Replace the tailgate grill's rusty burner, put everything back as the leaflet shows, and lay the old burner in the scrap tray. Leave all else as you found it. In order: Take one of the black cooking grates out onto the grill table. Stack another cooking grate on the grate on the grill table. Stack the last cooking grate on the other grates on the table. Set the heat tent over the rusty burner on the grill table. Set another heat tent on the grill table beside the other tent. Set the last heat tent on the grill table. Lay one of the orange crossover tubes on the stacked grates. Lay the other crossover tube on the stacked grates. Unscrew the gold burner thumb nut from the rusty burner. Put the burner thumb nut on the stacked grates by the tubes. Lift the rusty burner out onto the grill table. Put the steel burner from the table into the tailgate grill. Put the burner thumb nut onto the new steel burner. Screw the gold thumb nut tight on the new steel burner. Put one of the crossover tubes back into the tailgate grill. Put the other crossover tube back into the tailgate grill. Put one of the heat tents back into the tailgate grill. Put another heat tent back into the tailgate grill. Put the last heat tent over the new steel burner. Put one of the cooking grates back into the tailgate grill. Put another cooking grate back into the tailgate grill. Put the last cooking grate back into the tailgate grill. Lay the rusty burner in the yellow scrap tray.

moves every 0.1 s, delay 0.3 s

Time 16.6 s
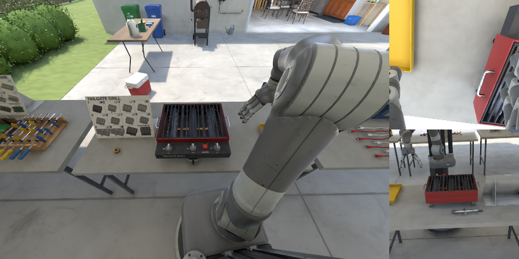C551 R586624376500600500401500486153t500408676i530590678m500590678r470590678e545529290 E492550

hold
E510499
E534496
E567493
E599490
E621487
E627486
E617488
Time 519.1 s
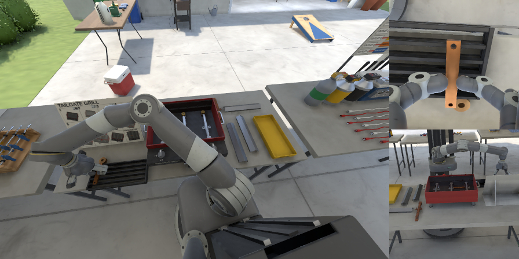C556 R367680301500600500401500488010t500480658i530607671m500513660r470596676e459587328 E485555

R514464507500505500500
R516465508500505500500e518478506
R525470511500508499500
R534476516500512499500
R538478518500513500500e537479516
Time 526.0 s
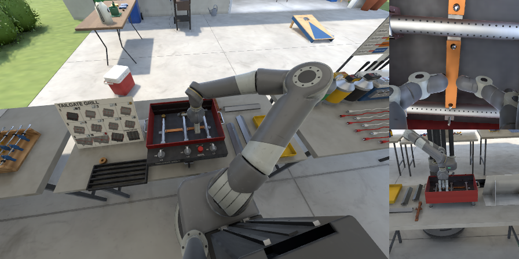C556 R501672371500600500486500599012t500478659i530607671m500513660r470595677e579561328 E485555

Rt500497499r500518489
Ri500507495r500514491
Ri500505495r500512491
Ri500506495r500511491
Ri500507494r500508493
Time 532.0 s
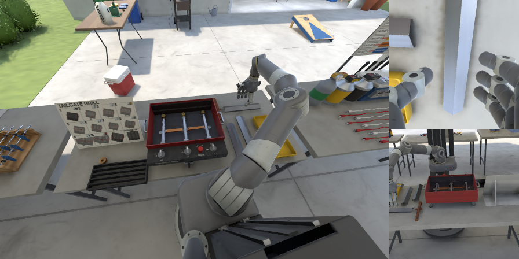C556 R596674435500600499487501599067t500455676i530545678m500545678r470545678e590591339 E485555

hold
hold
R500509502501501500500
R500519503e504513501
R499523502
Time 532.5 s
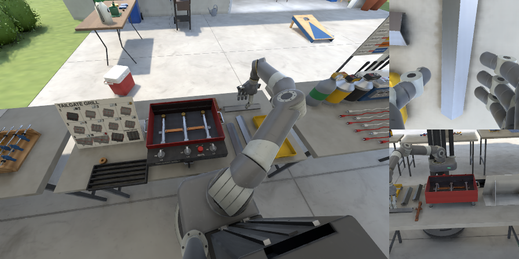C556 R597677436500600499487501599070t500453676i530545678m500545678r470546678e590592339 E485555

R500521501t500501500
R499516500501500500500i500499500m500499500r500499500
R499512499i500500501m500500501r500499500
R500508499t500505500i500498500m500498500r500497500
R500505499t500501500r500498500
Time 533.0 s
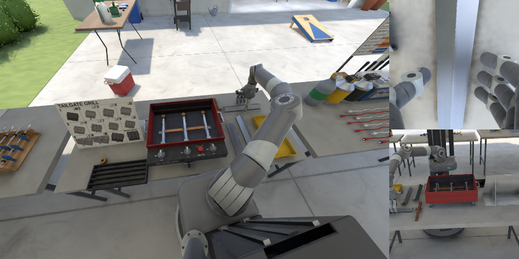C556 R597688437500600500488500599070t500453676i530545678m500545678r470546678e592599340 E485555

R500503500t500506500i500497500m500497500r500497500
Rt500499500i500499500m500499500r500499500
hold
Rt500504500i500496500m500496500r500496500
Rt500511500i500488500m500488500r500488500
Rr500488500
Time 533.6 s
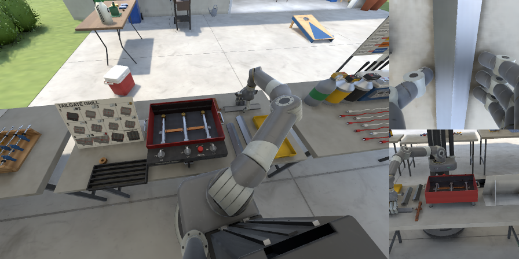C556 R597690437500600501488499599065t500455676i530543678m500543678r470543678e592600340 E485555

Rt500504500i500498500m500498500r500498500
Rt500510498i500498499m500498499r500497499
Rt500518495i500495498m500494498r500494498
Rt500519495i500492498m500492498r500491498
Rt500520495i500489498m500489498r500488498
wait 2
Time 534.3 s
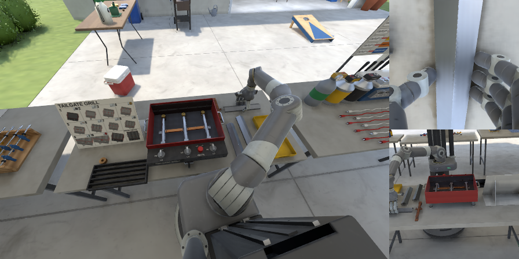C556 R597690436500600501488499599050t500463676i530536678m500536678r470536678e592600340 E485555

R500499499t500520495
R500497499
R500494500
R500491500
R500487500
R500483500
R500481500
R500484500e499496499
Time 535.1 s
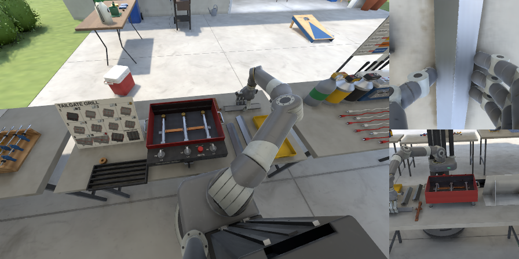C556 R597688436500600501488499599050t500463676i530536678m500536678r470536678e592597339 E485555

R500490501
hold
hold
hold
R498484498500499500500
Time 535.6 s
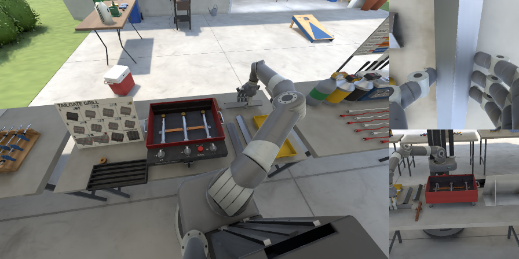C556 R597680436500600501488499599050t500463676i530536678m500536678r470536678e591594339 E485555

R496469497500497500500
R495463496499497500500
R496466497499497500500
R496466498499497500500
R494466497499496500500e495486498
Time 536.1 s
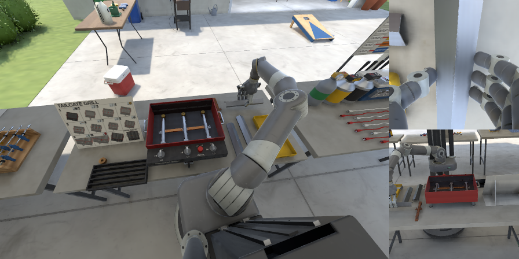C556 R596671436500600501485499599050t500463676i530536678m500536678r470536678e590588338 E485555

R486471493500494500500
R478477489500492500500
R472478486499491500500
R469478485499491500500
R470478484500491500500
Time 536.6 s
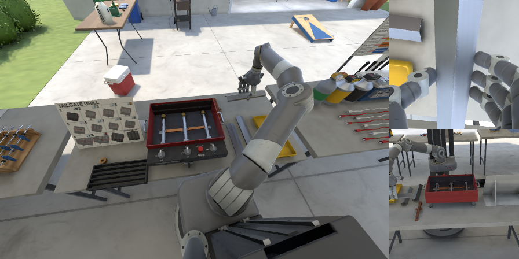C556 R591655433500600500477500597050t500463676i530536678m500536678r470536678e588579334 E485555

R471479484500491501500e498484487
R465487483499489501500
R458496482499487501500e500489490
R455498480500486501500
R456499479500486501500
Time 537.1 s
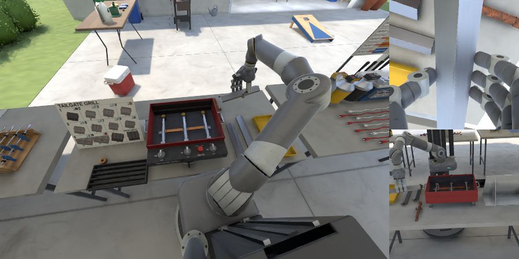C556 R574643425500600500459500591050t500463676i530536678m500536678r470536678e587567327 E485555

R457498480500486501500e498492493
R457497480500486501500
R457498480500486501500e497494497
R456499479500486501500
R455500479500486501500e495497501
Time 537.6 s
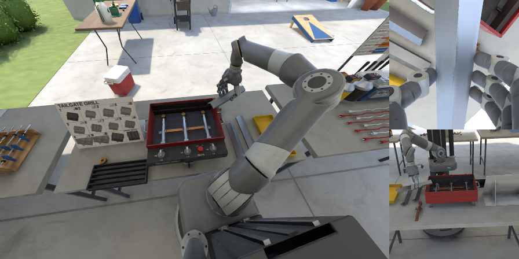C556 R549643414499600501436499577050t500463676i530536678m500536678r470536678e586562322 E485555

R454500480500486501500
R455499480500486501500
R456499481500487501500e492498507
R456499481500486501500
R458500482500486501500
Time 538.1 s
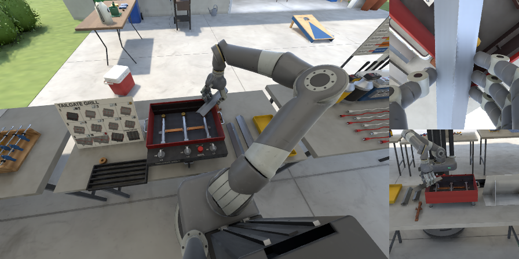C556 R524643403498600501418498557050t500463676i530536678m500536678r470536678e582559323 E485555

R460500482500488501500e490501509
R463500483500490502500
R464502484500491502500
R464502484500490501500
R464502484500490501500e487504512
